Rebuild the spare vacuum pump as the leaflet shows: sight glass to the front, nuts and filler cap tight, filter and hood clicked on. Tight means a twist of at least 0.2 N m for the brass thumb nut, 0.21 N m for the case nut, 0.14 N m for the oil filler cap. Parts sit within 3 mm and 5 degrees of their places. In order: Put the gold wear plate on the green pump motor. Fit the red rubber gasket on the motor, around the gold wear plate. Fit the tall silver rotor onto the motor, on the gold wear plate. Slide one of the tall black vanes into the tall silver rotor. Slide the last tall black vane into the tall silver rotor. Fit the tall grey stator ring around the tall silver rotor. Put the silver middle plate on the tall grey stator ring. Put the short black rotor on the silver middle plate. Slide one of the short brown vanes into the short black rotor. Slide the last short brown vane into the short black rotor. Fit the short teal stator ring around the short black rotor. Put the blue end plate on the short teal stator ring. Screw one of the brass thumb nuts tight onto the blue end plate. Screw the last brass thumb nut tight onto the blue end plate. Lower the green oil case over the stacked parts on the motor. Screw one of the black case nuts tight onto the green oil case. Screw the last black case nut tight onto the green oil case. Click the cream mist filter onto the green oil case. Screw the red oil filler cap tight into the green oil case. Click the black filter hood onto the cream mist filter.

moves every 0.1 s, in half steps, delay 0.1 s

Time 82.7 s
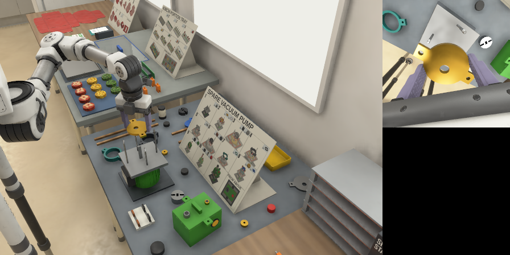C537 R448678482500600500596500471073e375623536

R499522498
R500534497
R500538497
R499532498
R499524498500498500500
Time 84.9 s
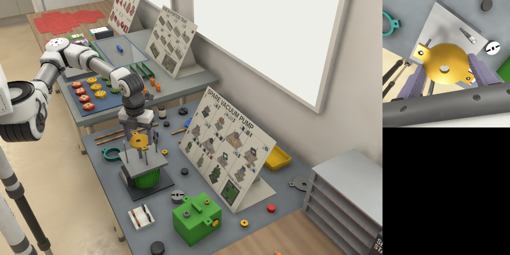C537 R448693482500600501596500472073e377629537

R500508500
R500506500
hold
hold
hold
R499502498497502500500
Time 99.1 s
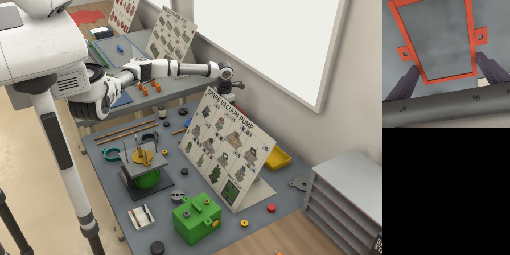C537 R532731575500600500548500412099e444659556

R500466500
R500442500
R498422501
R498410501
R500404500
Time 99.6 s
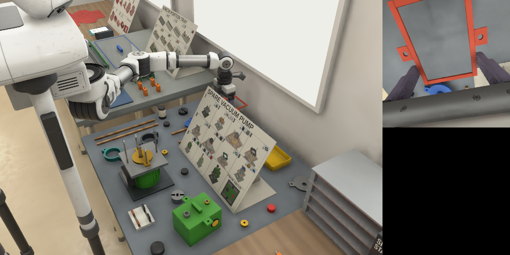C537 R531716575500600500548500412099e443653558

R500402500
R500402500
R501402502
R503404500
R500406500
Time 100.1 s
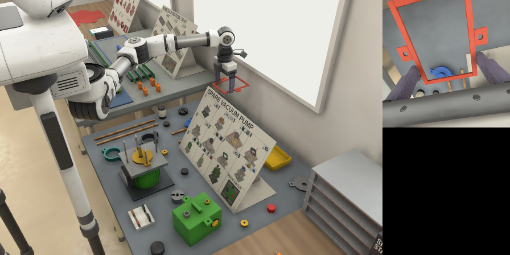C537 R532690575500600500548500412099e443639558

R496408498
R487412485500498500500
R477422467500492500500e480468499
R467446450498482501500
R460468437498472501500e456470504
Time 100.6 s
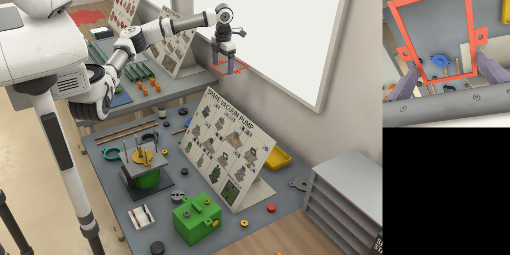C537 R528667570501600500551500414099e441627557

R460486437498468501500e451460503
R462498439498466501500
R465504444498466501500
R467504450498466501500
R468502452500466500500
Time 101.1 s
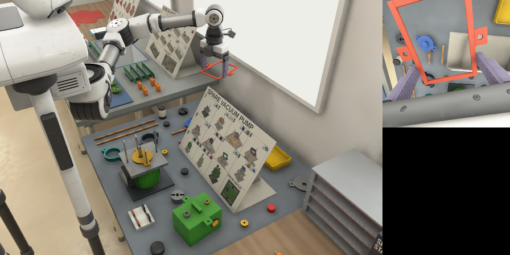C537 R518664554500600500575500434099e430620558

R469500453500468500500
R472500456497468500500
R473502458497466500500
R473502458500466500500
R474502457500468500500e483496500
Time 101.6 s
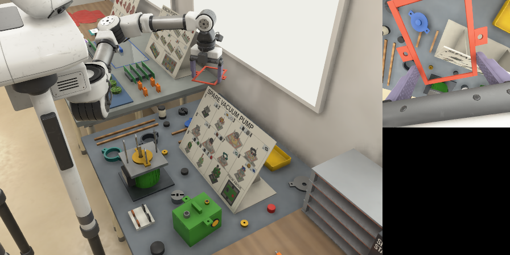C537 R510664542500600500592500460099e422618558

R474502457498468501500
R474504457498466501500
R476506453500466500500
R480508451500468500500
R482512451498468501500
